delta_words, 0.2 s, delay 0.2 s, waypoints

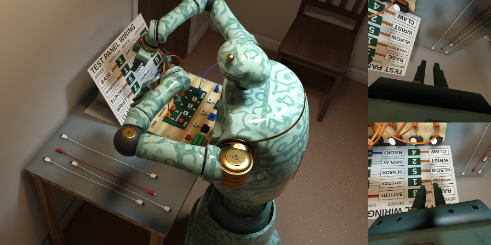R -87 1182 1287, -40 91 8, -20 0 -98, 20. L -72 1178 1089, -67 73 13, -21 -1 -98, 20. Base. Camera 1433, 7 76 65, 100 -9 0

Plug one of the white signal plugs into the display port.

R right 1 L right 0 tipaway 0 B517520509
